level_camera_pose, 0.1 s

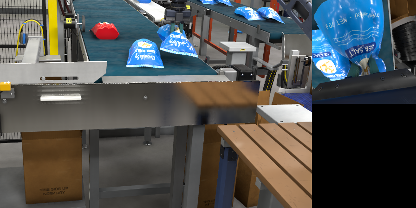R 109 349 1902, 0 100 0, 99 0 16, 24. Camera 452, 2 34 94, 100 -5 0
R527587726500600500599500516024

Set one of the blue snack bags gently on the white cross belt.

R527576721500600500599500512021
